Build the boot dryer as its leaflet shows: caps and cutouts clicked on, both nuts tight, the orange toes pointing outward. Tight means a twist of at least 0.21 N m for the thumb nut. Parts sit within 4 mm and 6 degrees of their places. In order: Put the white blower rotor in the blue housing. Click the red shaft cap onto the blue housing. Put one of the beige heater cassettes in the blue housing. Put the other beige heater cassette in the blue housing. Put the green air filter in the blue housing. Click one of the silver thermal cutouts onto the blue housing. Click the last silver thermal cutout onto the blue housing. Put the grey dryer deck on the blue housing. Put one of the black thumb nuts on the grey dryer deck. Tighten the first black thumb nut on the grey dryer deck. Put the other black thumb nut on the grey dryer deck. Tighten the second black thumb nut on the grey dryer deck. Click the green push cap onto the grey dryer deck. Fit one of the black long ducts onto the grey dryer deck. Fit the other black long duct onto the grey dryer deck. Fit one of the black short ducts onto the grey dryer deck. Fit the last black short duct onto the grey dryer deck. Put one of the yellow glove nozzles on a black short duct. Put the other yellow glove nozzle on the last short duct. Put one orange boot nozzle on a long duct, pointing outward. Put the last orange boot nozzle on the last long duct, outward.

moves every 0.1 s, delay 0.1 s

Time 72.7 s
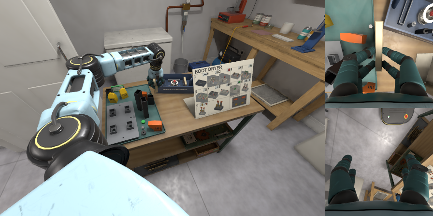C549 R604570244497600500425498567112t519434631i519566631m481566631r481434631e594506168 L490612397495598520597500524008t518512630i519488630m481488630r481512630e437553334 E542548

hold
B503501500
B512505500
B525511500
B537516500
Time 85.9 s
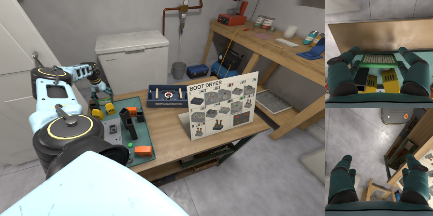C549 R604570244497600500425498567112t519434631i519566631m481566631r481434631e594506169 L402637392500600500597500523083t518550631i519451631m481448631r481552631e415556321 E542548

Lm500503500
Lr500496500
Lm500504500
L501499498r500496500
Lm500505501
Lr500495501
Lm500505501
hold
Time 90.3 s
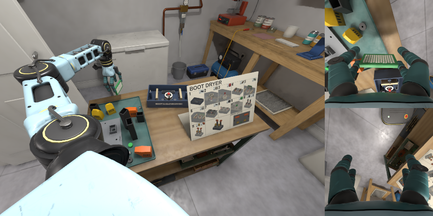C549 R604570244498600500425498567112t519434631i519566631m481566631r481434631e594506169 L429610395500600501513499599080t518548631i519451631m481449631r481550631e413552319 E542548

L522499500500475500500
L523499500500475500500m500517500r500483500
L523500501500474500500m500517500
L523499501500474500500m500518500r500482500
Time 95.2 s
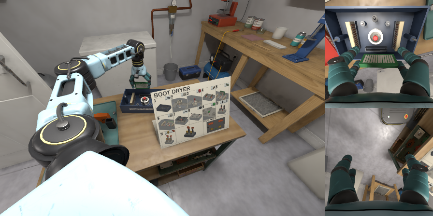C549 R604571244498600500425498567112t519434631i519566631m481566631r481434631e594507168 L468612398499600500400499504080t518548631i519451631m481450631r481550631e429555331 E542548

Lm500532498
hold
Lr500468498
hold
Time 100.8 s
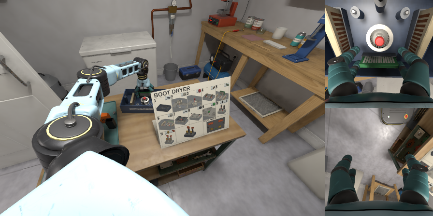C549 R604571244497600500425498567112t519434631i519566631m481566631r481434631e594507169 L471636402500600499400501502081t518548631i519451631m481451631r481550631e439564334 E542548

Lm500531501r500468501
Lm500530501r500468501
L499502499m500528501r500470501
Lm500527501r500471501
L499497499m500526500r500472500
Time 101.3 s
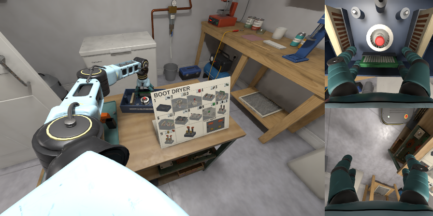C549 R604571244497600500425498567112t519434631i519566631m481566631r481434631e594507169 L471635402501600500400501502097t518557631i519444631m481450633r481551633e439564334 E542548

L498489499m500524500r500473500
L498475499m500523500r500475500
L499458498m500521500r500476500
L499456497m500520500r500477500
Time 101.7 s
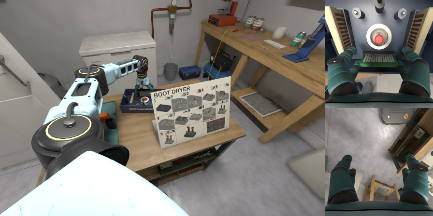C549 R604571244497600500425498567112t519434631i519566631m481566631r481434631e594506168 L470631402500600499400500502097t518557631i519444631m481450633r481551633e438563333 E542548

L499468497i500499500m500519500r500479500
Lm500518500r500480500
Lm500517500r500482500
Lm500516500r500484500
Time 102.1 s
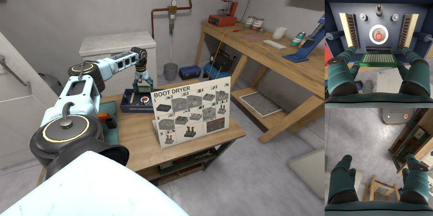C549 R604571244497600500425498567112t519434631i519566631m481566631r481434631e594507169 L470622402501600499400501502098t518557631i519443631m481449633r481550633e436559334 E542548

L500499498m500515500r500485500
Lm500513500r500487500
Lm500512500r500488500
Lm500511501r500489500
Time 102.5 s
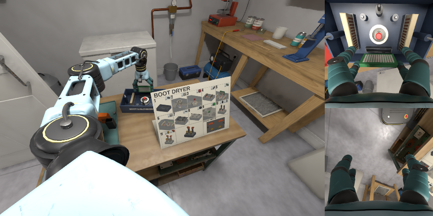C549 R604571244497600500425498567112t519434631i519566631m481566631r481434631e594506168 L470622401501600499400501502098t518557631i519443631m481449632r481550633e436559333 E542548

Lm500510501r500491500
Lm500509501r500492500
L500503499t500496500i500504500m500502500r500500499
L501510500m500499500r500503500
L501516500t500496500i500504500m500498500r500503500
L500516500t500496500i500504500m500498500r500502500
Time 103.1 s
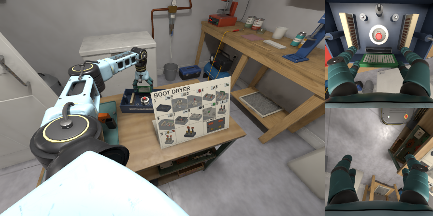C549 R604571244497600500425498567112t519434631i519566631m481566631r481434631e594506168 L470623402500600499400501502093t518554631i519445631m481448632r481552631e436559333 E542548

L500514500t500496500i500504500
L500512499t500496500i500504500m500498500r500501500
L500510499t500497500i500505500m500505500r500494500
Lt500487500i500521500m500522500r500477500
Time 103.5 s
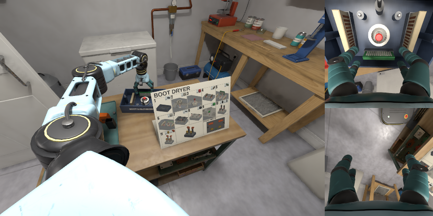C549 R604571244497600500425498567112t519434631i519566631m481566631r481434631e594506168 L470628402500600499400500502084t518550631i519449631m481447632r481554631e437561334 E542548

Lt500499500i500501500m500503500r500496500
Lt501500500i500501500m500500499r500499500
Lt500506500i500491499r500507499
hold
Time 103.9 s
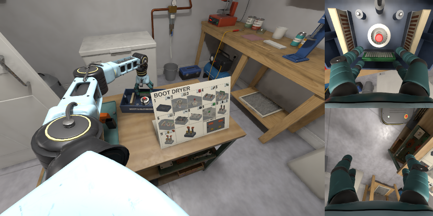C549 R604571244497600500425498567112t519434631i519566631m481566631r481434631e594506168 L470630402500600499400501502072t518545631i519457632m481455632r481545632e438562334 E542548

hold
L500490498
L500482497500501500500
L496474495501504500500
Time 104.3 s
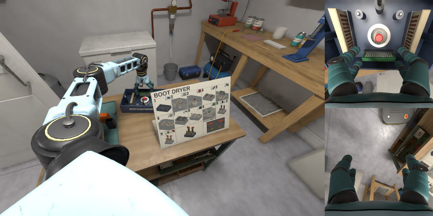C549 R604571244497600500425498567112t519434631i519566631m481566631r481434631e594506168 L470629402500600499400500502080t518548632i519452631m481452631r481548631e438562334 E542548

L490473492502509500500t500495500i500506500m500506500r500494500
L482479488502515500500t500489500i500512500m500512500r500488500
L476486485503519499500i500512500r500488500
L473492483503522499500t500489500i500512500m500511500r500488500
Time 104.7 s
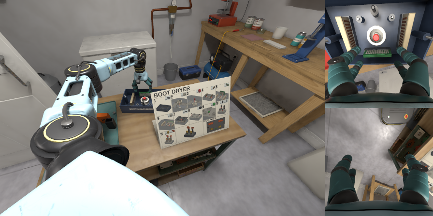C549 R604571244497600500425498567112t519434631i519566631m481566631r481434631e594506168 L468622400500600501400500509071t518544632i519456631m481456631r481544631e432559332 E542548

L470494483503523499500t500489500i500512500m500512500r500488500
L470495482503525499500t500488500i500512500m500512500r500488500
L470495482503525499500t500488500i500512500m500512500r500488500
L470496482503525499500t500496499i500505499m500505499r500495499
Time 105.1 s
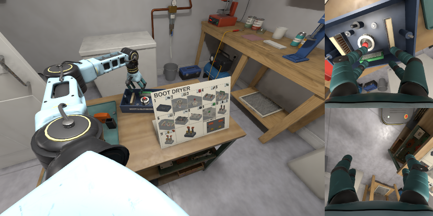C549 R604571244497600500425498567112t519434631i519566631m481566631r481434631e594507168 L460620396502600504406500533044t518530632i519470631m481469631r481530631e421556326 E542548

L471496482503524499500t500486496i500520494m500520494r500480494
L470497480503524499500t500495499i500505499m500506499r500495499
L469498477503524498500t500486496i500518494m500519494r500481494
L468499473503524498500t500503501i500496502m500496502r500504502
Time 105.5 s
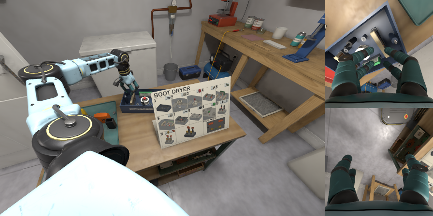C549 R604571244497600500425498567112t519434631i519566631m481566631r481434631e594507169 L451619390505600507418500557017t518517629i519484628m481484629r481516629e412552319 E542548

L467500471502524497500t500504502i500495503r500506503e474488468
L467501470502524497500i500491504e476490467
L467501470502524496500m500495502
L467501470502524497500r500502500
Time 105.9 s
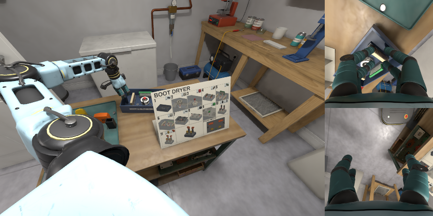C549 R604571244497600500425498567112t519434631i519566631m481566631r481434631e594506169 L441619382509599509436499577021t518519631i519482631m481482630r481518631e404548309 E542548

L468503471502524497500t500501500
L472511475501521497500
L478522480501518498500
L486537488500513499500
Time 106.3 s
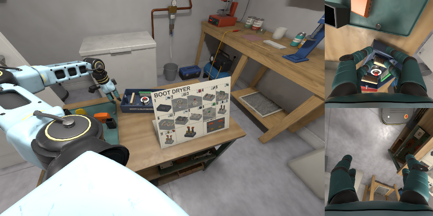C549 R604571244497600500425498567112t519434631i519566631m481566631r481434631e595507169 L431620374515599508457499590024t518521631i519480631m481480631r481520631e399545300 E542548

L492546493500509500500
L497543497500506500500
L499533498500504500500
L500519498
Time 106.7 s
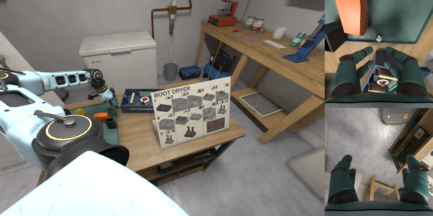C549 R604571244497600500425498567112t519434631i519566631m481566631r481434631e595506169 L428633371517598506469500595025t518521631i519480631m481480631r481520631e399546301 E542548

L500509498
L500503498
hold
hold
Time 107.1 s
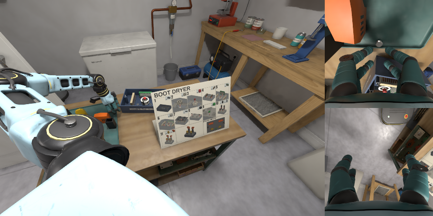C549 R604571244498600500425498567112t519434631i519566631m481566631r481434631e595507169 L428638370517598505471500596025t518521631i519480631m481480631r481520631e400547303 E542548

hold
L500504499
L500509499
L500513499
L499515499
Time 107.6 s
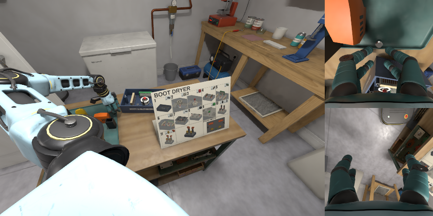C549 R604571244497600500425498567112t519434631i519566631m481566631r481434631e595506169 L428639370517598505471500596025t518521631i519480631m481480631r481520631e400547303 E542548

L500512499
L500509499501500500500
hold
hold
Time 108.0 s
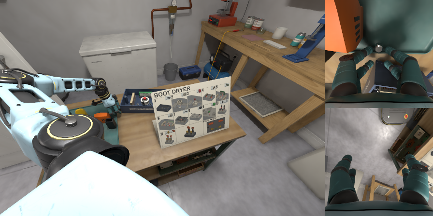C549 R604571244497600500425498567112t519434631i519566631m481566631r481434631e595506169 L428643370517598505471500596025t518521631i519480631m481480631r481520631e401548305 E542548

hold
hold
Lt500495500i500505500m500505500r500496500
hold
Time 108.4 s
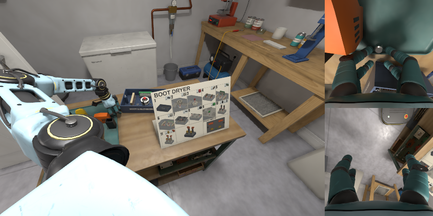C549 R604571244497600500425498567112t519434631i519566631m481566631r481434631e595506169 L428644371517598506471499596025t518521631i519480631m481480631r481520631e401548305 E542548

Lt500494500i500505500m500505500r500496500
Lt500496500i500504500m500504500r500496500
Lt500497499i500505499m500505499r500496499
Lt500494497i500510496m500509496r500492497
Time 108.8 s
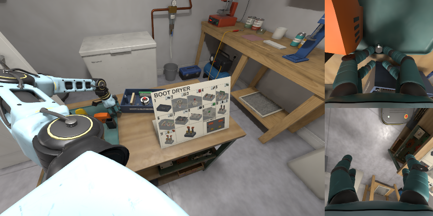C549 R604571244497600500425498567112t519434631i519566631m481566631r481434631e595506169 L428644371517598506471499596015t518515631i519484631m481485631r481516631e401548305 E542548

Lt500494497i500511496m500509496r500492497
Lt500493498i500511496m500508497r500493498
Lm500504499
Lt500492497i500514495m500505498r500494498
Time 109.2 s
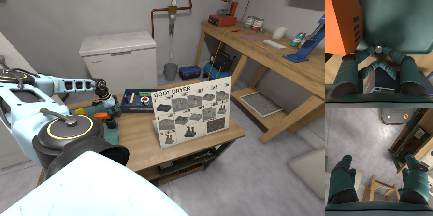C549 R604571244497600500425498567112t519434631i519566631m481566631r481434631e595506169 L428644371517598506471499596013t518514631i519485631m481494628r481508628e402548305 E542548

Lt500485493i500524488m500514492r500485492
Lt500478488i500534480m500524484r500476484
Lm500523485r500477485
Lt500479490
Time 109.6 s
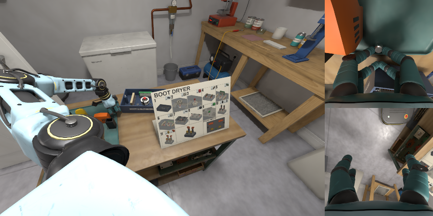C549 R604571244497600500425498567112t519434631i519566631m481566631r481434631e595506169 L428644371517598506471499596010t518512630i519486631m481496627r481506627e402548305 E542548

hold
hold
L500492499e497501495
L500483499e495500492
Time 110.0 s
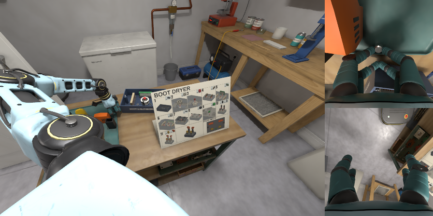C549 R604571244497600500425498567112t519434631i519566631m481566631r481434631e595506169 L428644371517598506471499596010t518512630i519486631m481496627r481506627e401548305 E542548

L499470500
L499460500
L504456501500497500500
L511456503500494500500
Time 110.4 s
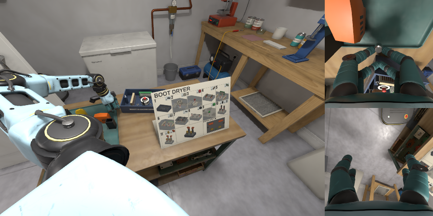C549 R604571244498600500425498567112t519434631i519566631m481566631r481434631e595507169 L427636371517598506471499596010t518512630i519486631m481496627r481506627e400548302 E542548

L520459506500490500500
L528463509499486500500
L534470511499484500500
L539478512500482500500
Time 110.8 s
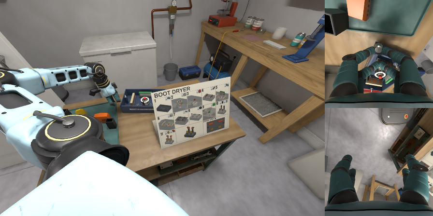C549 R604571244498600500425498567112t519434631i519566631m481566631r481434631e595507169 L433623373516598508460499592010t518512630i519486631m481496627r481506627e399546300 E542548

L543487514500482499500t500480490i500534479
L545494516500482499500
L547499517500482499500
L548501517500482500500t500485492i500525484m500523485r500477485
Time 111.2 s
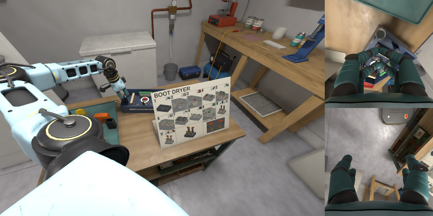C549 R604571244498600500425498567112t519434631i519566631m481566631r481434631e595507169 L446619378514598510443500582000t518506627i519496627m481496627r481506627e402547306 E542548

L548504516501483500500i500523485
L544507514501484500500t500503504i500496504m500497504r500503504
L532519509501488500500i500497504
L520529504t500502503r500501503
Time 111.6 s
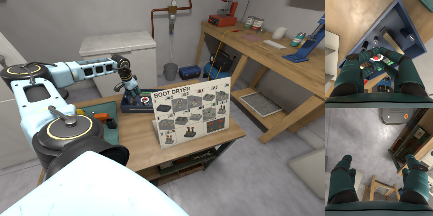C549 R604571244498600500425498567112t519434631i519566631m481566631r481434631e594507169 L461621383512599513429499570000t518507629i519494629m481495629r481507629e408550315 E542548

L509532501t500497501i500502501m500502501r500497501
L503528499m500502500r500496500
L500518499t500490495i500514493m500514493r500485493
Lt500482490i500527484m500527484r500473484
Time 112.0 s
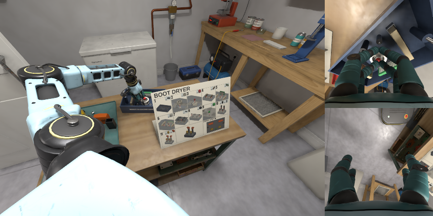C549 R604571244498600500425498567112t519434631i519566631m481566631r481434631e594507169 L464630384511598513426499567000t518507632i519493631m481493631r481507632e412553319 E542548

Lt500478486i500533477m500533477r500467477
hold
hold
L500490498t501477485i500535473m500535473r500465473
L499481498t501475483i500538469m500537469r500462469
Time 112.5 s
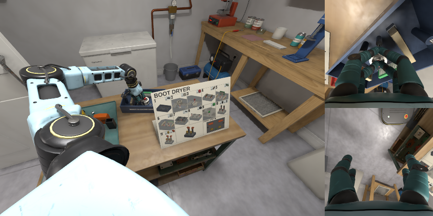C549 R604571244497600500425498567112t519434631i519566631m481566631r481434631e594507169 L464632385511598514426499568000t518505630i519495630m481496630r481505631e413554320 E542548

L494470498t500474482i500538468m500538468r500462467
L486465498499500500500t500475483i500538469m500537469r500462468
L470471497498502502500t500484489i500528480m500527480r500472479
L456481496497503503500t500502498i500504495m500503495r500496495e485495484
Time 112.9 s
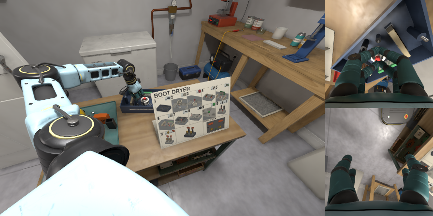C549 R604571244497600500425498567112t519434631i519566631m481566631r481434631e594507169 L462625384511598514426499567000t518504630i519495630m481496630r481505631e411552317 E542548

L445490496496504503500t500516501i500485500m500484500r500514500
L441494496496504503500t500516502i500482501m500482501r500516501
L440495496496504503500
L440496495496504504500
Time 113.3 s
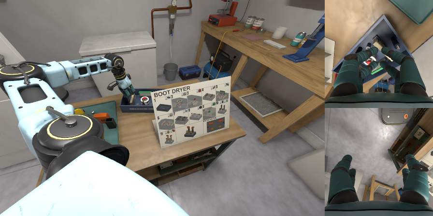C549 R604570244497600500425498567112t519434631i519566631m481566631r481434631e594506169 L448619383509599510429500570013t518516630i519487630m481487630r481513630e406549312 E542548

L440497494496504504500
L440498494496504504500
L441504492497505504500
L443510491498505503500e493499490
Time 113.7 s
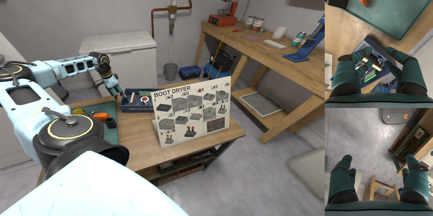C549 R604570244497600500425498567112t519434631i519566631m481566631r481434631e594506169 L429618382506600505432500573027t518522631i519478631m481478631r481521631e403547308 E542548

L445516488498505503500e494500490
L446518486498505503500e494501490
L445519484498505503500
L446518485499506503500
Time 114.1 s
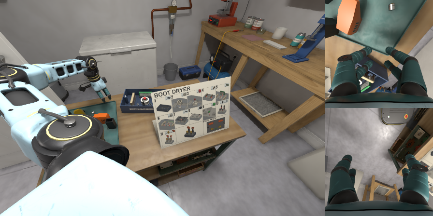C549 R604571244497600500425498567112t519434631i519566631m481566631r481434631e595507169 L411623379503600502436500577028t518522631i519478631m481478631r481521631e401547305 E542548

L454515487
L465512490499504502500
L479506493
L489503496
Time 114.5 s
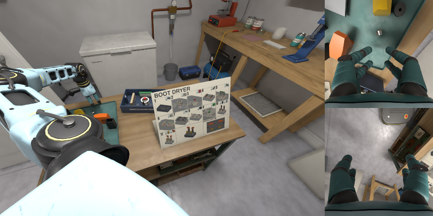C549 R604571244497600500425498567112t519434631i519566631m481566631r481434631e595507169 L396629375501600501440500580028t518522631i519478631m481478631r481521631e401548303 E542548

hold
hold
hold
L499501498503497498500i500501500m500501500
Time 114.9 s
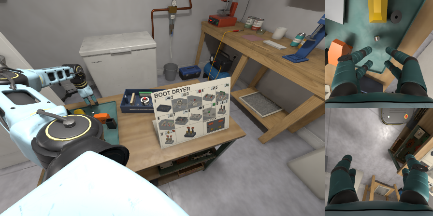C549 R604571244497600500425498567112t519434631i519566631m481566631r481434631e595507169 L394630375501600500441500581028t518522631i519478631m481478631r481521631e401548303 E542548

L499504497505495495500
L497509495509491492500
L495513494512489489500
L494515493514487487500
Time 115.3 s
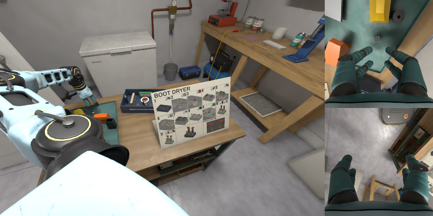C549 R604571244497600500425498567112t519434631i519566631m481566631r481434631e595507169 L393632374506600506437499577027t518522631i519479631m481479631r481521631e400548302 E542548

L494517493514487486500
L494519493514487486500
L495521493512488488500
L496520494510491491500
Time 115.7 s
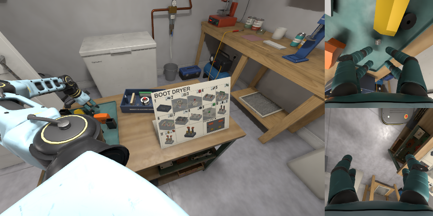C549 R604571244497600500425498567112t519434631i519566631m481566631r481434631e595507169 L392638373518596522426498567027t518522631i519479631m481479631r481521631e397549295 E542548

L497516495507494494500
L499510496504497497500
hold
L500501498
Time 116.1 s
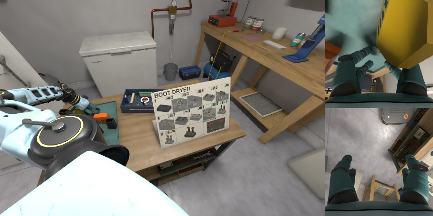C549 R604571244497600500425498567112t519434631i519566631m481566631r481434631e595507169 L391643372523593530422499562027t518522631i519479631m481479631r481521631e395553292 E542548

hold
hold
L500500499
L500501498
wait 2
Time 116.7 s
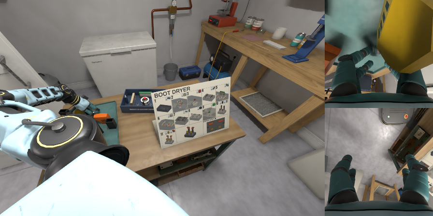C549 R604571244498600500425498567112t519434631i519566631m481566631r481434631e595507169 L391643372523592531422499562027t518522631i519479631m481479631r481521631e395553292 E542548

hold
Lt500495500i500504500m500504500r500495500
hold
Lt500495500m500504500r500495500
Lt500496500i500504500m500504500r500495500
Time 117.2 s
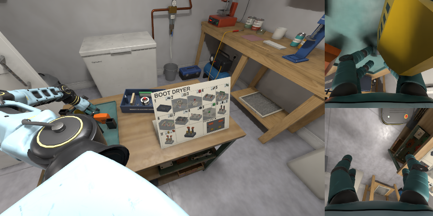C549 R604571244498600500425498567112t519434631i519566631m481566631r481434631e595507169 L390643372523593531422499562021t518518631i519481631m481481631r481519631e395553292 E542548

Lt500499500i500502500m500502500r500499500
Lt500496499i500505499m500505499r500494498
Lt500494498i500508498m500507498r500492497
L500499499
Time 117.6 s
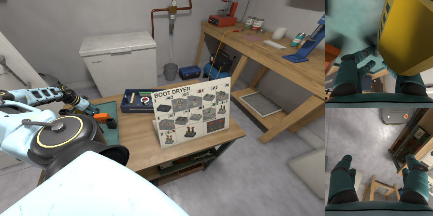C549 R604571244498600500425498567112t519434631i519566631m481566631r481434631e595507169 L390643372523593531422499562016t518516631i519484631m481484631r481515631e395553292 E542548

Lt500494498i500508497m500505498r500494498
Lm500503499
hold
hold
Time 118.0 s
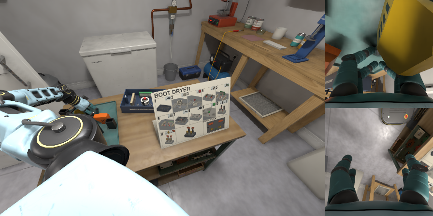C549 R604571244498600500425498567112t519434631i519566631m481566631r481434631e595507169 L390643372523593531422499562013t518514631i519485631m481491628r481507628e395553292 E542548

L501496499
L503492500e499499496
L506489501500499500500
L509488503
L512491506500497500500
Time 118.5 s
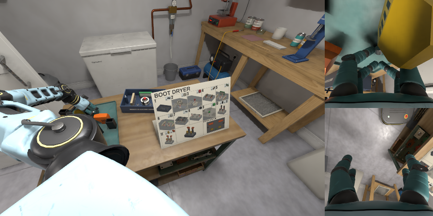C549 R604571244498600500425498567112t519434631i519566631m481566631r481434631e595507169 L391642372522593531421499562013t518514631i519485631m481491628r481507628e395553291 E542548

L516495508500497500500
L518498510500496500500
L519499511500496500500t500496499i500507498
L519499511500496500500r500500501
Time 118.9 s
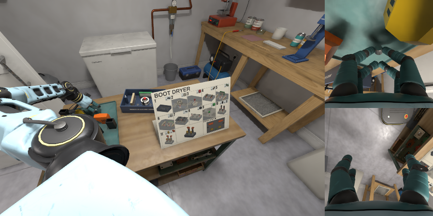C549 R604571244498600500425498567112t519434631i519566631m481566631r481434631e595507169 L395640374521593531420499559013t518514631i519485631m481491628r481507628e395551292 E542548

L520499511500496500500
L520499510500496499500m500499500
L520499510501495499500i500506498m500499501r500501500
L518503509t500497499i500505498m500498501r500502500
